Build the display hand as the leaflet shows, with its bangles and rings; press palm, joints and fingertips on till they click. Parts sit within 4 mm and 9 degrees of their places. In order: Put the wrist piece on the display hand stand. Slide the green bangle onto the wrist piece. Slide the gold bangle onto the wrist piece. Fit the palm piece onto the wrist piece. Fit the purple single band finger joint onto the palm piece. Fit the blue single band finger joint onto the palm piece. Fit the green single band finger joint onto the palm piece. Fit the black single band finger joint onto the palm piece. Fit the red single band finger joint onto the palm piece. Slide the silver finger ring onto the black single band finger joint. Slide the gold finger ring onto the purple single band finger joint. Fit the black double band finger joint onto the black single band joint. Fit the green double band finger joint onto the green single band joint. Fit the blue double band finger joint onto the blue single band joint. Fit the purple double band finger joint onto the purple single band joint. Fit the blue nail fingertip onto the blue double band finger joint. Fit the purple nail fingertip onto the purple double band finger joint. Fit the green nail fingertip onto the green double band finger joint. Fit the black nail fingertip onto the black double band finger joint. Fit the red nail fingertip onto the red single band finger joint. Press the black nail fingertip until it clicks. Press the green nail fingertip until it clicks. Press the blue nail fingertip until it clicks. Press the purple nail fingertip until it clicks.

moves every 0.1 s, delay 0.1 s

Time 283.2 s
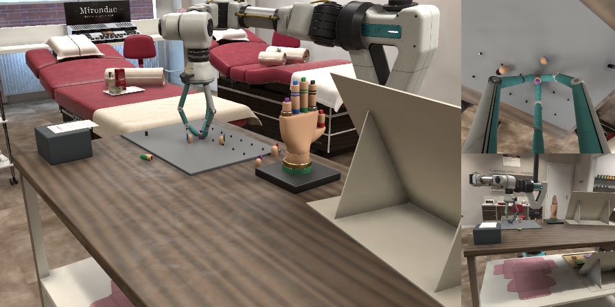C518 R476596584500600500440500580012t500486698i510506697m490506698e490519672

hold
Ri485491495
hold
hold
hold
hold
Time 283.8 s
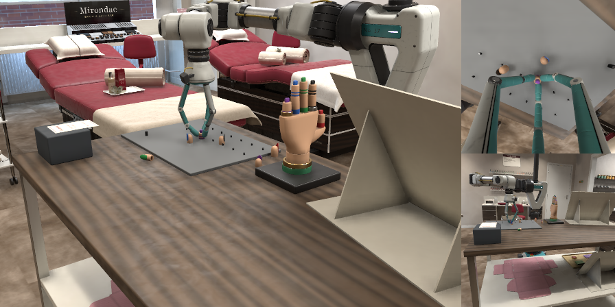C518 R476596584500600500440500580012t500486698i510506698m490506698e490519672

hold
hold
Rt500512497i485491494m514489494
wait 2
R502494500
R502489499e501496502
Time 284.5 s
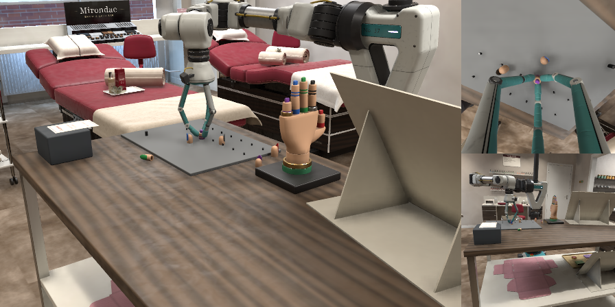C518 R476596584500600500440500580012t500486698i510506698m490505698e490519672

R502480499
R502474499
R502472499500501500500
R503474499500502500500
R503475498500506500500
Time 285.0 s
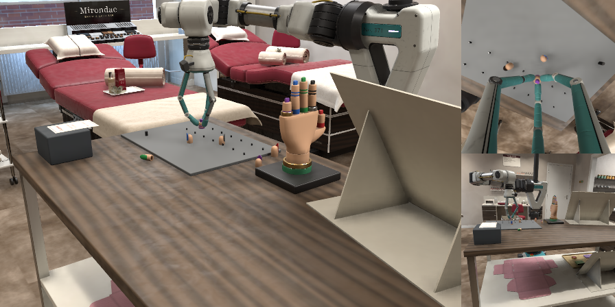C518 R477586584500600500441500581012t500486698i510506698m490505698e490516672

R504476496501510500500
R506472490501515500500
R510469484501518500500e494485487
R514469476500521501500
R517471471500522501500
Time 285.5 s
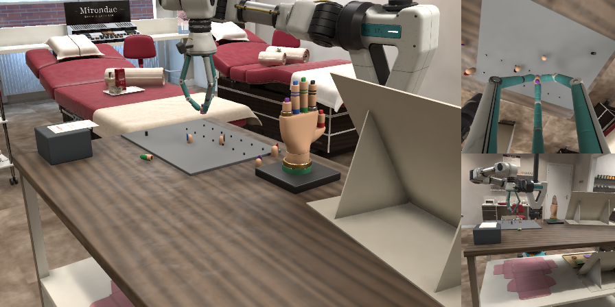C518 R479574579500600500461500592012t500486698i510506698m490505698e487511667

R519474466500523501500
R520477465500523500500
R521478465500523500500
R521477465500523500500
R521477466500523500500e495477467
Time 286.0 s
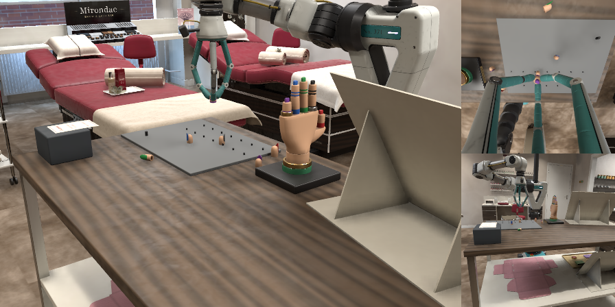C518 R488564564499600501495499600012t500486698i510506698m490505698e483502651

R521477466500523500500
R521478466500523501500
R521478466500523501500
R522478465500523500500
R522479466500523500500i486490493m515491494
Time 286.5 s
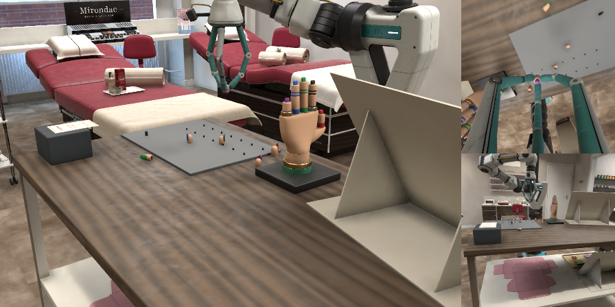C518 R497554549499600502531499595012t500486698i510506698m490505698e482491634

R522479466500523500500
R523479465500523501500e507478465
R524478466500523501500
R525479467500523500500t500510497i489492495m512492495
R526481467500523500500t500508497i492494496m509493496
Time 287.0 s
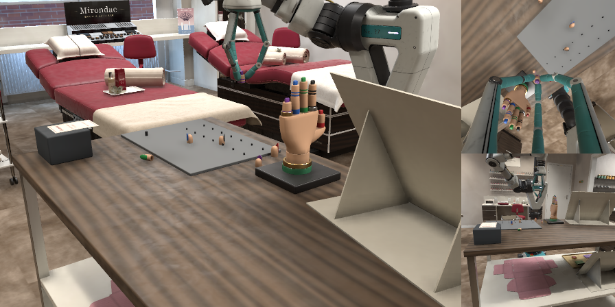C518 R507545534499600502562499578012t500485698i510505698m490506698e486481617

R525483467500523500500
R525484469500522500500t500508498i491494496
R523485473500519500500m508493497
R518489479500515500500e511487480
R515492483500511500500t500509497i490494496m509493496
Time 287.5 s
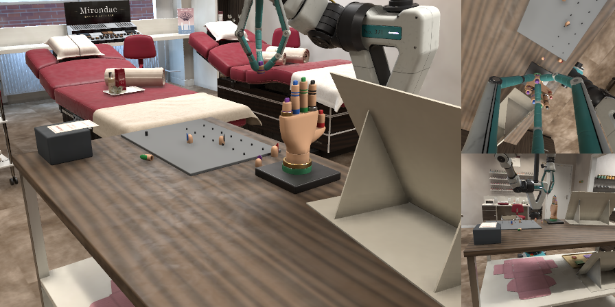C518 R517539521500600503584498555013t500485699i510505698m489505698e492473603

R516491482
R521490478499503500500i490493496m511493496
R524492474t500510497i489493495m511493495
R525498474m512492495
R520509480i488492495
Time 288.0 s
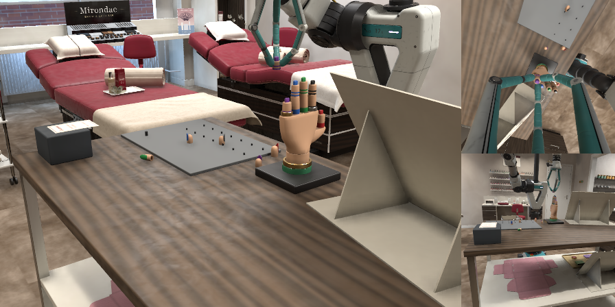C518 R525536511500600503587498550012t500485699i510505698m490505698e497470593

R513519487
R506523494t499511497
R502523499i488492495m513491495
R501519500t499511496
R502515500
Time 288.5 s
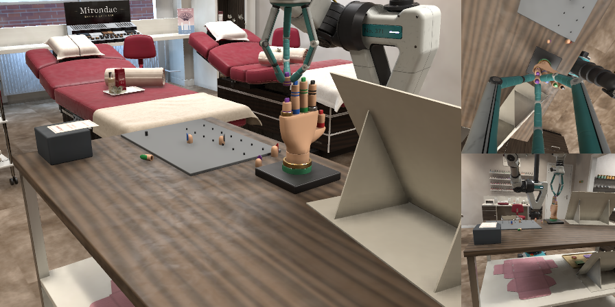C518 R528545508500600503587498550012t500485699i510505698m490505698e496473589

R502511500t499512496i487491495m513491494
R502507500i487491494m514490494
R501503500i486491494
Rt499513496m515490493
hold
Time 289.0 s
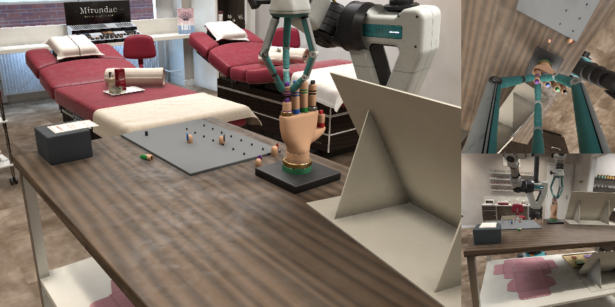C518 R528549508501600502587498550012t500485698i509505697m490506698e495474589

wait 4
R502499500501500500500
hold
R502500500500500500500
R501500500499500501500t499513496m514489493
R502501501498501501500
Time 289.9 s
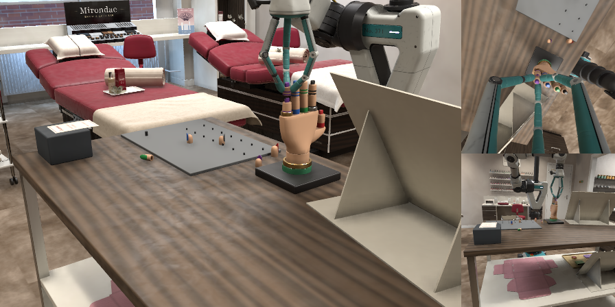C518 R528549508500600503587498550012t500485698i509505697m490506698e495475589

R503502502497502501500
R503503502496502501500
R503502502
R503501502498501501500
hold
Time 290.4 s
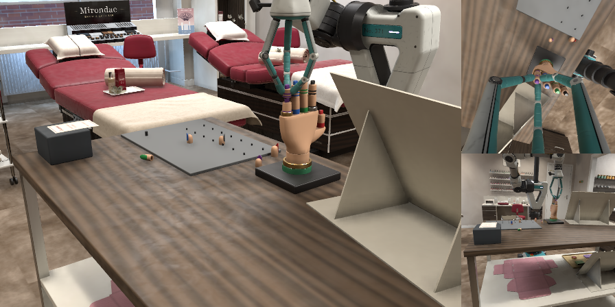C518 R529550509499600498588501548012t500485698i509505697m490505698e494474592

R501500500
R501501500t499513496i488492495m515489493
R501502500
R501502500
R501502500
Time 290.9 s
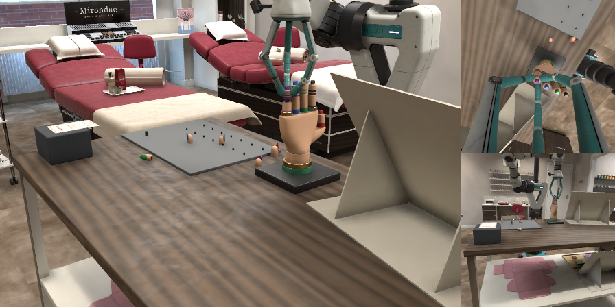C518 R529551509499600498588502547012t500485698i509505697m490505698e494475592

R501502500
R502503500
R502504500
R502504499
R501505499
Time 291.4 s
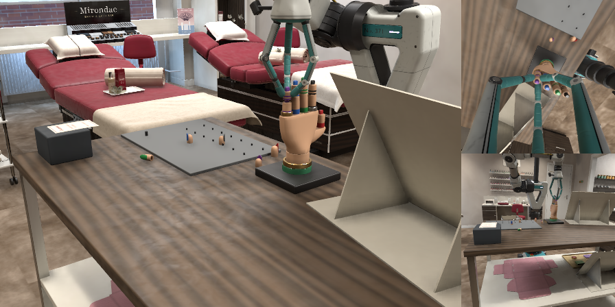C518 R529552508499600498588502547012t500485698i509505697m490505698e494475592

hold
R501505500
R502506500
R502506500e499501501
R502506500
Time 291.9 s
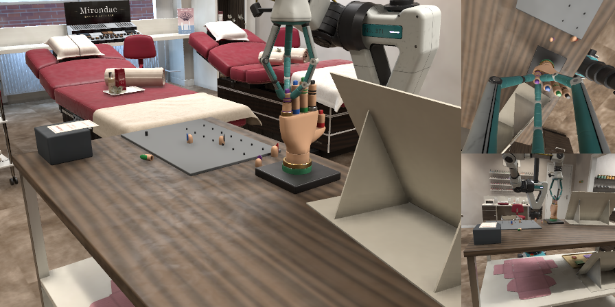C518 R529553508499600498588502547012t500485698i510505697m490505698e494475591

R502505500
R502505500
hold
hold
Rt499513496i489493496m515488493
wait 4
R502503501
R502501501
R501499501
R501497500
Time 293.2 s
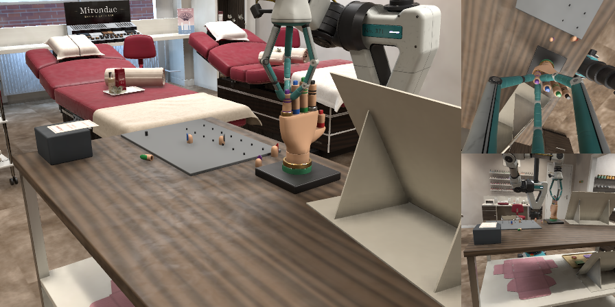C518 R529553508499600498588502547012t500485698i510505697m490505698e494475591

R501496500
R501496500t499514495
hold
hold
hold
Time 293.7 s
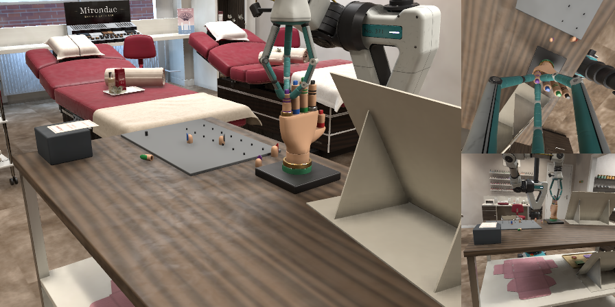C518 R528552508499600498588502547012t500486698i510505698m490505698e494475592

hold
hold
R502497500
hold
hold
R502498500
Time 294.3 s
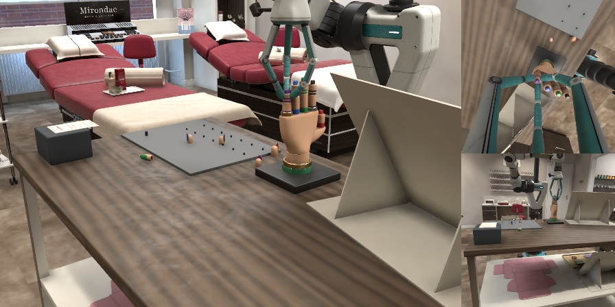C518 R528552508499600498588502547012t500486698i510505698m490505698e494475592

R502499500t499507497i493495497m509494496
Rt500501500i499500500m501499500
Rt500499500i501501500m499500500
Rt500499500i501501500m499500500
R501499499
Ri501500500m499500500
R501499499t500497500i503502500m497502500
Rm497501500
Ri503502500m496502500
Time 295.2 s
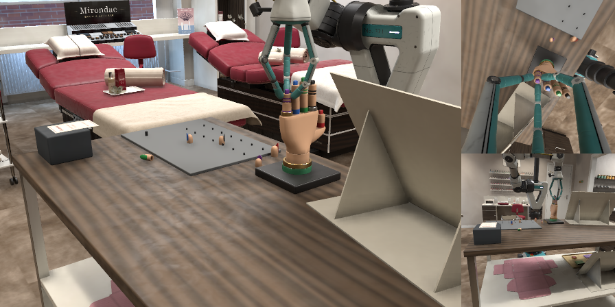C518 R528552508499600498588502547022t500481699i514508698m486507699e494475591

Ri503502500m497502500
Rt500497501i505503501m495504501
R501498500
R501497500t500497501
hold
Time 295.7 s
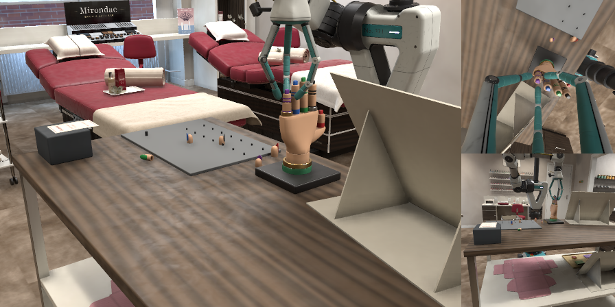C518 R528552508499600498588502547032t500477700i519511699m480511700e494475591

hold
hold
R501495499
R501490499
R502482500
R502477500
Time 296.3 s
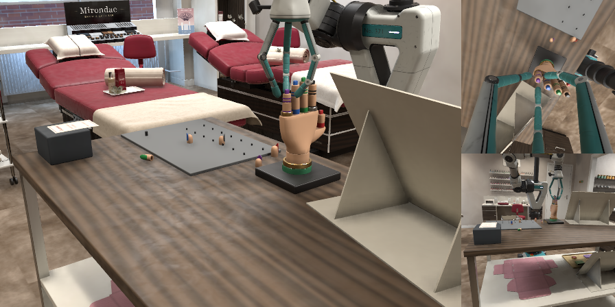C518 R528550508499600498588502547033t500477700i520511699m480511700e495474592

R502474500500499500500
R502474500500498500500
R500474502500495500500
R497476506500491500500
R488486516500487500500
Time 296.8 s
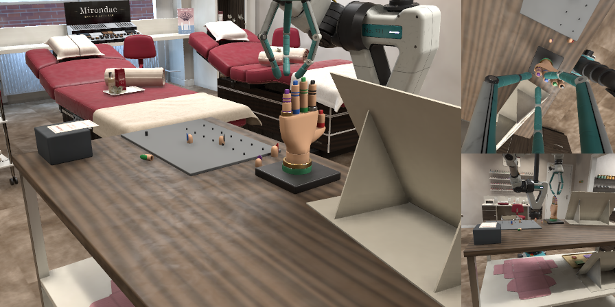C518 R528539509499600498586502551033t500477700i520511699m480511700e496471594

R479499526500483500500e485509530
R472512534500480500500
R469519538501479500500
R469521538501478500500
R468521537501478500500
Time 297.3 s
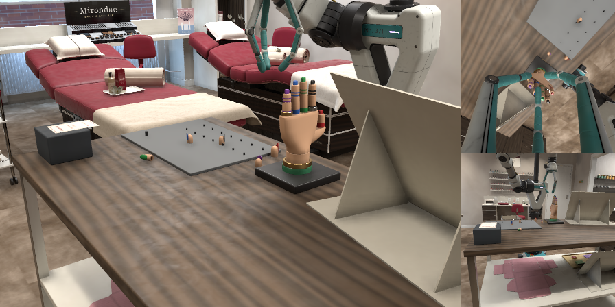C518 R517541521500600497569502573033t500477700i520511699m480511700e488478609

R468522536501478500500
R469522536501478501500e487525541
R469523537501478501500
R469524538501477501500
R469524538501477500500
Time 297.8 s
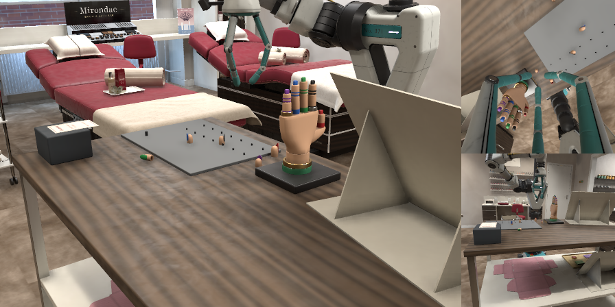C518 R502552538501600498540501592033t500477700i520511699m480511700e482489627

R469524537501478500500e497525543
R470523537500478500500
R470523538500478501500
R470522538501478501500
R470523538501478501500
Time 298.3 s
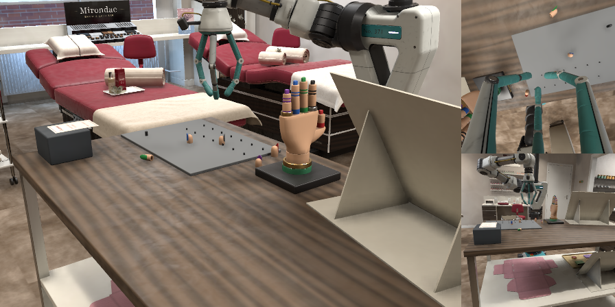C518 R487563555501600499506501600033t500477700i520511699m480511700e481501645

R471522536501478501500
R472522535501478501500e508520534
R476522529501480501500
R481523523500483501500
R488520515500488500500
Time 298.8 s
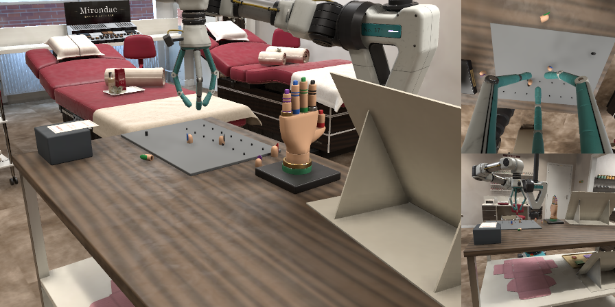C518 R474573570501600500473500596033t500477700i520511699m480511700e484509659

R493517510500492500500
R495519507
R495525507
R496529505
R498528503
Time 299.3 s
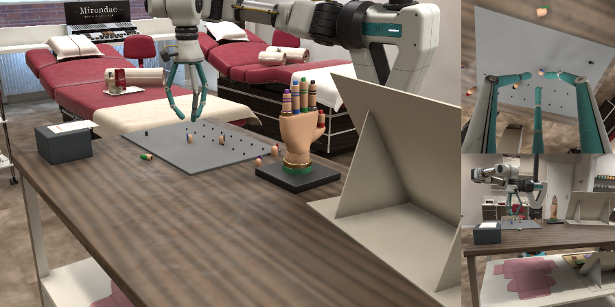C518 R470584574501600500464500593033t500477700i520511699m480511700e485514662

R501524501
R502521501
R501517500
R501514500
R501509500e500500501
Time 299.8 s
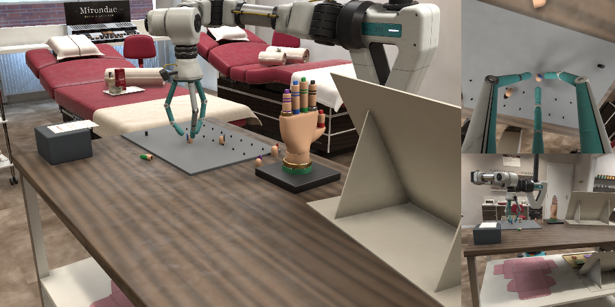C518 R469594575501600500464500593033t500477700i520511699m480511700e484517662

R501506500
hold
hold
hold
hold
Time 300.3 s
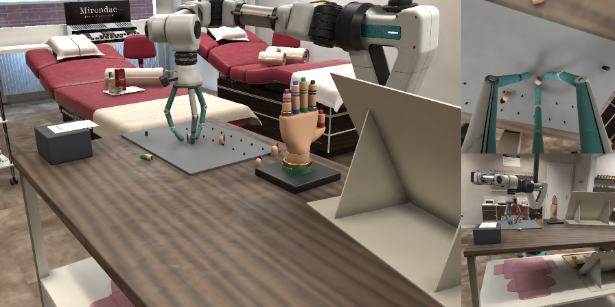C518 R469597575501600500464500593033t500477700i520511699m480511700e484516662

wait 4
R501500500t500503500i498499500m502499500
R501501500t500503499i497499499m503498499
Rt500508497i491495497m510495497
Rt500504500i497498500m504498500
Rt500502500i498498500m503499500
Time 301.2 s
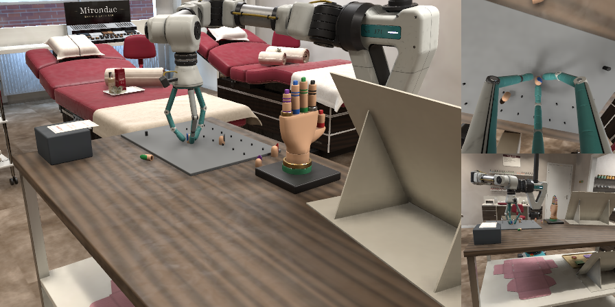C518 R469597575501600500464500593018t500484698i513508698m487508698e484516662

Rt500507499i492495498m508495498
Rt500500501i500500501m500499500
Rt500504499i495498499m505497499
Rt500509497i489494496m511494496
Rt500510496i487493495m513493495
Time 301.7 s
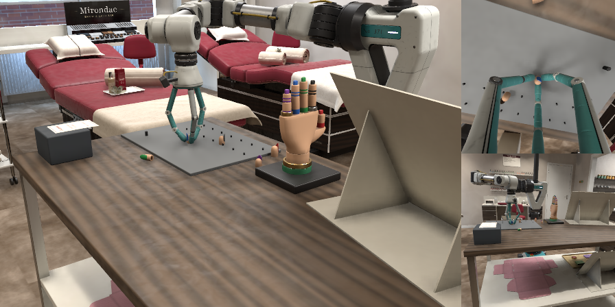C518 R469597575501600500464500593013t500487698i511506698m490506698e484516662

Rt500506498i491495497m509495497
Ri492494497
Rm508495497
hold
hold
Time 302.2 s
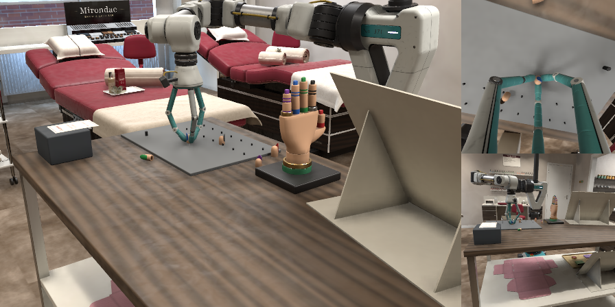C518 R469597575501600500464500593012t500487698i511506698m491506698e484516662

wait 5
R502495499
R502490499
R502481499
R502475500
R502473501
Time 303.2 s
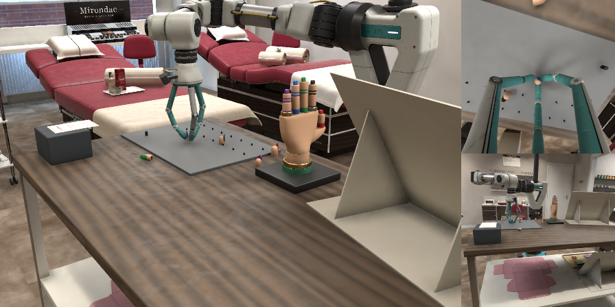C518 R469594575501600500464500593012t500487698i511506698m491506698e485515663

R502473500500501500500
R504474498501504500500
R506473495501508500500
R511468490501513500500
R516462485500517500500
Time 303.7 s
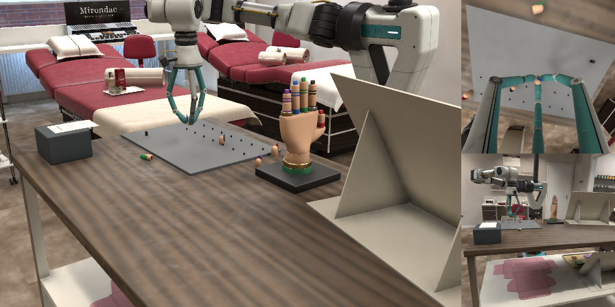C518 R470582574501600500470500596012t500487698i511506698m491506698e484512661

R523460477500519500500e495481482
R529461472501521501500
R532464468501522500500
R533466466501522500500
R533467465500522500500e496475467
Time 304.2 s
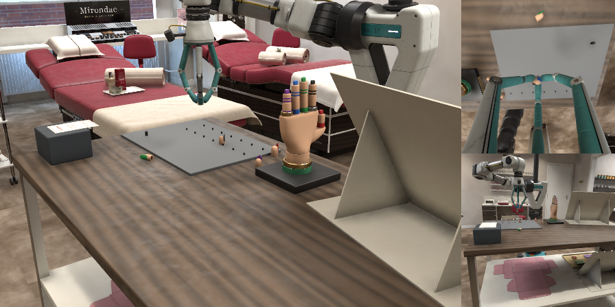C518 R481566563500600501501499600012t500487698i511506698m491506698e482502649

R533467465501522500500
R534467465500522500500i492493496m508495496
R533467464500522500500
R533467465500522500500e504473465
R534467466500522500500
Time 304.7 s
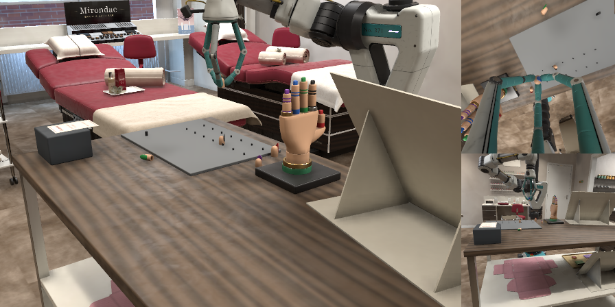C518 R495551548500600501535499594011t500486698i511505698m491505697e482490632

R535468466500522500500
R536470465500522499500
R537473464500522499500t500507498i490494496m508494497e513475462
R538477465500522500500m509494497
R535482469500519500500t500508498i490493496
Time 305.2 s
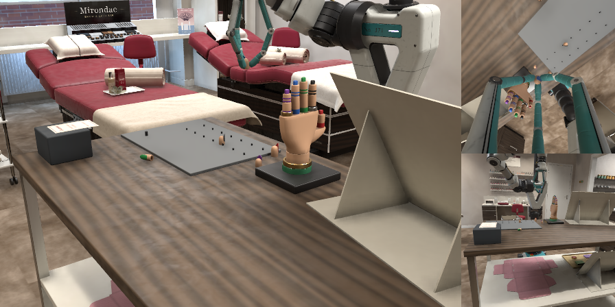C518 R511538532501600502564498577011t500486698i511505698m491505697e488477614

R530486473500516500500
R522490480500512499500
R517492484500508500500
R519490483
R524489478
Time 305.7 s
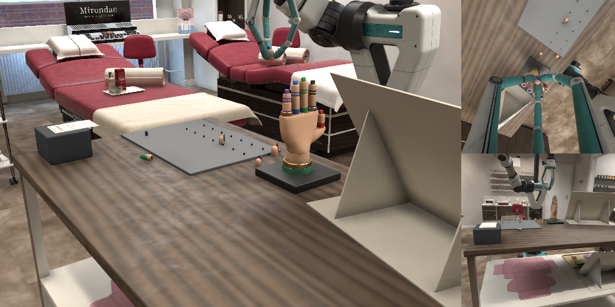C518 R522533522502600502579497562011t500486698i511505698m491505698e493471603

R528490475e514490474
R527495476
R521505481
R514515487
R508520493
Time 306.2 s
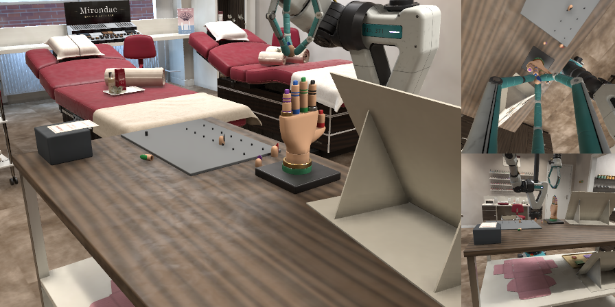C518 R532532513501600502579498561011t500486698i511505698m491505698e498469593

R504520497
R502516500499500500500
R501513500
R501510500
R502507500
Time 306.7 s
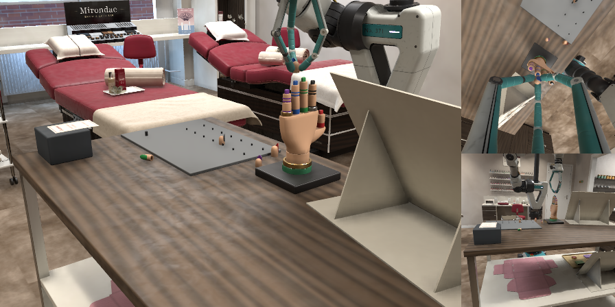C518 R533540511502600501579498561011t500486698i511505698m491505698e496472592

hold
hold
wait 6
R501500500
R502501500500501501500
R502503501500502502500
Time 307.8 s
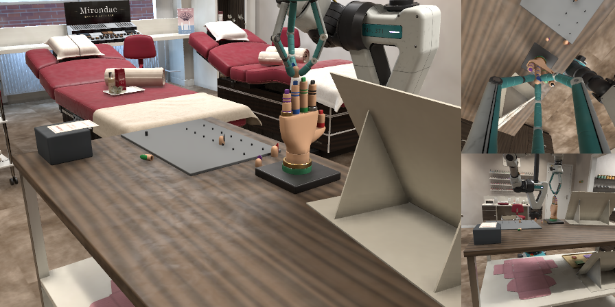C518 R533541511502600501579498561011t500486698i511505698m491505698e496472592

R502503501499503502500
R502502501499502502500
R502501501
R502500500500501501500
R502500499
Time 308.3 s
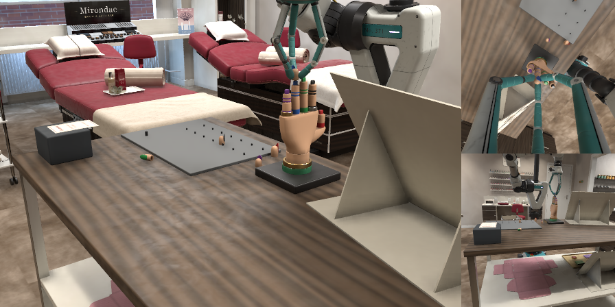C518 R533543512499600500581500559011t500486698i511505698m491505698e496471592

R502500499
R502501499
hold
R501501500
R501502500
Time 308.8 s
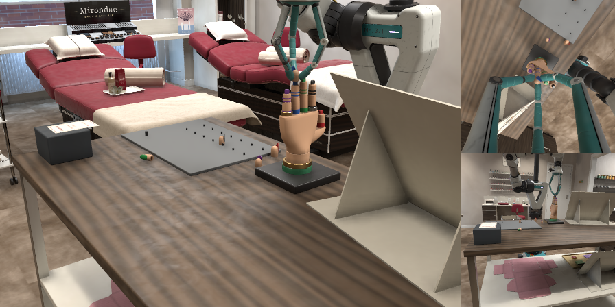C518 R533543512499600500581501559011t500486698i511505698m491505698e496471592

R501503500
R502503499
R502503499t501509497i490491496m509493496
R502504499t501511496i488490494m511492494
R501504500t501511496i487490494m512492494
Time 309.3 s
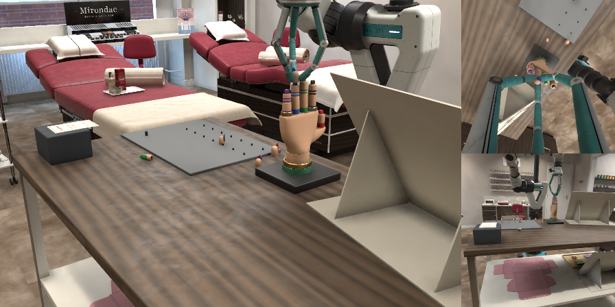C518 R533544511499600500581501559011t500486698i511505698m491504697e496472592

R501504500t501511496
R501504500i487491495m511493496
R501505500
R501506500
R501506500
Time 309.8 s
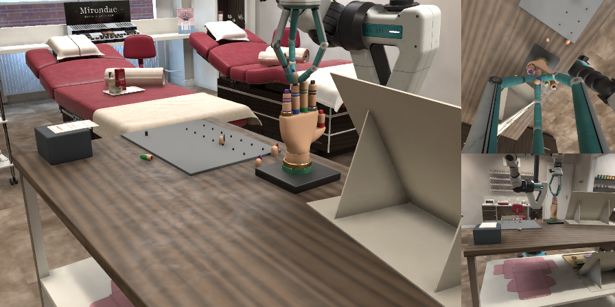C518 R533545511499600500581501559010t500487698i511504697m492504697e496472591

R501506500
hold
hold
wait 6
R502503501
R502504501t501511497i486491494
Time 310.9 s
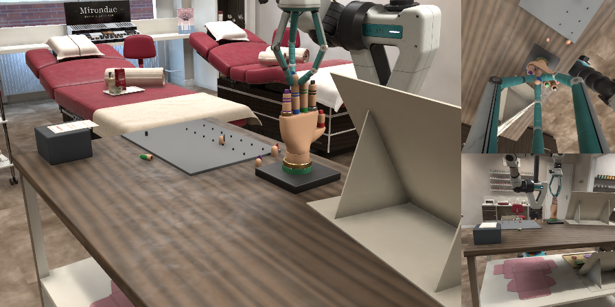C518 R533546511499600500581501559010t500487698i511505697m492504697e496473591

hold
R502504500
hold
hold
hold
